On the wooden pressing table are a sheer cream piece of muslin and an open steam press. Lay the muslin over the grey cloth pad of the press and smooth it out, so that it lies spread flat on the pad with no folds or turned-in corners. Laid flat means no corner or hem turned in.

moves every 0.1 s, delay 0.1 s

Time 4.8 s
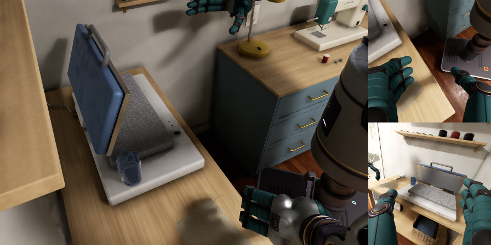C544 R531618541432506427428480566202t500381732i537616735m500616735r463616735e646517579 L568682353498577564596519480114t500579732i537437735m500437735r463437735e588505296

L506512505490529505500t500489500i500512500m500512500r500512500
L504511504491529506500t500489500i500512500m500512500r500512500
L500510502491529507500t500488500i500512500m500512500r500512500
L496510499491529507500t500488500i500512500m500512500r500512500
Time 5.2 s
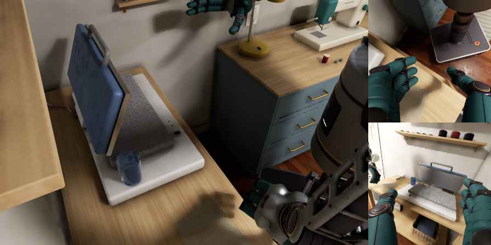C544 R531618541432506427428480566202t500381732i537616735m500616735r463616735e646517579 L569688353514584552577524440086t500566732i537452735m500452735r463452735e578504305

L489510497491528508500t500488500i500513500m500513500r500513500
L483511498491528509500t500488500i500512500m500512500r500512500
L477510498490527511500t500488500i500506500m500506500r500506500
L471508499490527512500t500488500i500504500m500504500r500504500
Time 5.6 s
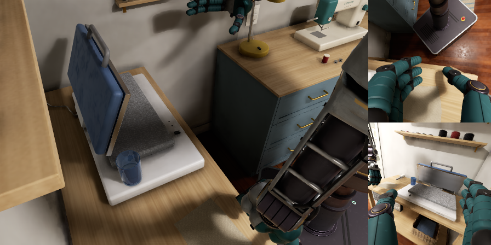C544 R531618541432506427428480566202t500381732i537616735m500616735r463616735e646517579 L562694351519592534543524413059t500553732i537466735m500466735r463466735e568504317

L465505501490526512500t500488500
L459503504489526512500t500488500
L452500509488525513500t500497499i500502499m500502499r500502499
L446497515487524514500t500490497i500506498m500506498r500506498e473497564
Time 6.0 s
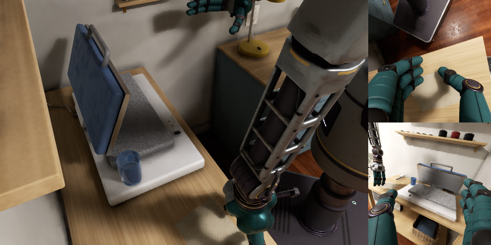C544 R531618541432506427428480566202t500381732i537616735m500616735r463616735e646517579 L544696351511598516504516401044t500540732i537467735m500467735r463467735e559501334

L448493524488518512500t500495500i500499500m500499500r500499500e476497566
R502499501 L456490532490511509500t500495499i500501500m500501500r500501500e480497568
L469489533492505506500t500490497i500504499m500504499r500504499e485499561
L483491528494501503500t500501500i500499500m500499500r500499500e489501547
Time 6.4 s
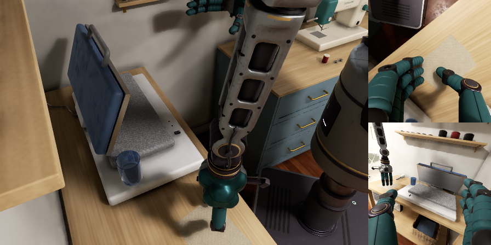C544 R531618541432506427428480566202t500381732i537616735m500616735r463616735e646517579 L526694360501600504485504401037t500535731i537469734m500469734r463469734e554498352

L494493517496499501500t500502502i500497501m500497501r500497501
L500496507
hold
L502499500
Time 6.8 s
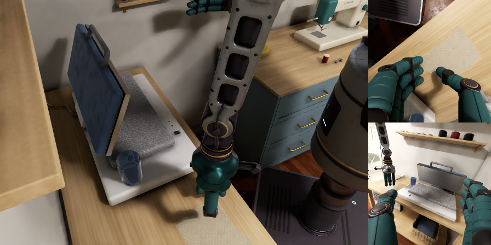C544 R531618541432506427428481566202t500381732i537616735m500616735r463616735e646517579 L522692366500600499485499401039t500535732i537468735m500468735r463468735e552496366

hold
L501499501
L502499501
L502498501
L502498501
L502498501
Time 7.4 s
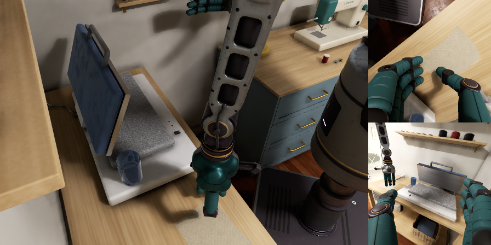C544 R531618541432506427428481566202t500381732i537616735m500616735r463616735e646517579 L522692366500600499485499401040t500536732i537468735m500468735r463468735e552496367

hold
hold
L502506501
L502514501
L502520501
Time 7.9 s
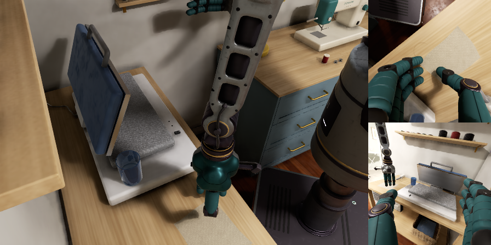C544 R531618541432506427428480566202t500381732i537616735m500616735r463616735e646517579 L523693367500600499485499401040t500536732i537468735m500468735r463468735e551498367

L502520501500501500500
L502517501
L503514501
L503507501
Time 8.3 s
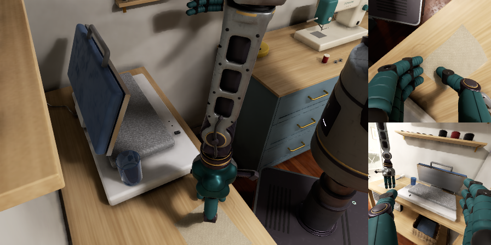C544 R531618541432506427428481566202t500381732i537616735m500616735r463616735e646517579 L523701367500600499485499401040t500536732i537468735m500468735r463468735e547504368

hold
hold
hold
hold
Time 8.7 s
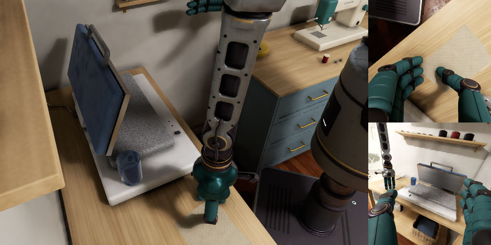C544 R531618541432506427428480566202t500381732i537616735m500616735r463616735e646517579 L523703367500600499485499401040t500536732i537468735m500468735r463468735e546506368

L501500501
L501501501500499500500
L498502503500495500500
L496502505500491500500
L494502507500488500500
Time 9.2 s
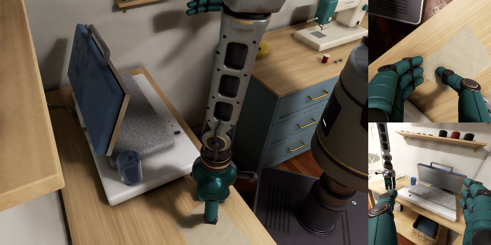C544 R531618541432506427428480566202t500381732i537616735m500616735r463616735e646517579 L523704367500600499489499401039t500536732i537468735m500468734r463468735e546506369

L493501508500487500500
L493501508500487500500
L494501508500487500500
L494502508500487501500m500498501
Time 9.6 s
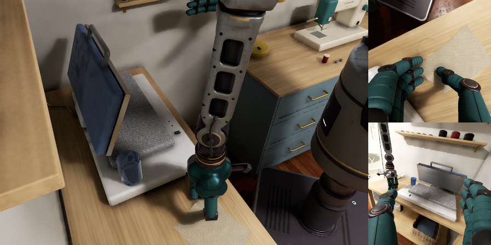C544 R531618541432506427428481566202t500381732i537616735m500616735r463616735e646517579 L519704370500600499511499401039t500536732i537468735m500468734r463468735e545507372

L494502508500487501500
L494501508500487500500r500499500
L494501507500487500500m500497501
L494501507500487500500
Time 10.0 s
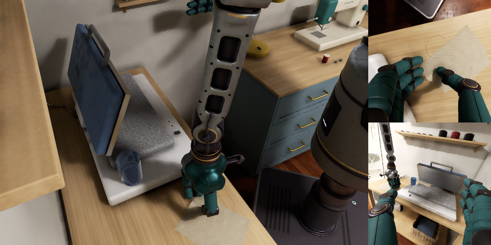C544 R531618541432506427428480566202t500381732i537616735m500616735r463616735e646517579 L516704373500600499528499404039t500536732i537468735m500468734r463467735e545507375

L493501507500487500500
L494501507500488500500
L495501506500490500500m500496501
L498501504500494501500
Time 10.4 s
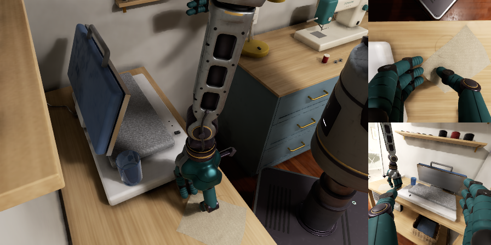C544 R531618541432506427428480566202t500381732i537616735m500616735r463616735e646517579 L513704376501600499546499411039t500536732i537468735m500468734r463467734e544508378

hold
hold
Lt500499499
Lt500495500i500505500m500504501r500505500
Lt500489500i500511500m500510500r500510500
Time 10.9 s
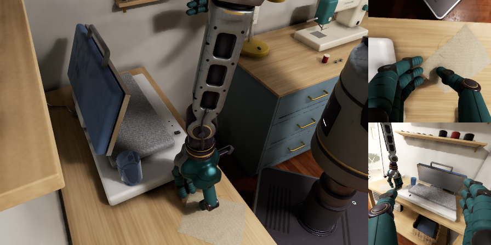C544 R531618541432506427428480566202t500381732i537616735m500616735r463616735e646517579 L513704376500600499548499412040t500535732i537468735m500467734r463467734e544508379

L502502500t500489500i500512500m500512500r500512500
Lt500489500i500511500m500512500r500511500
Lt500491497i500505498m500504498r500505498
Lt500481492i500510496m500509496r500510496
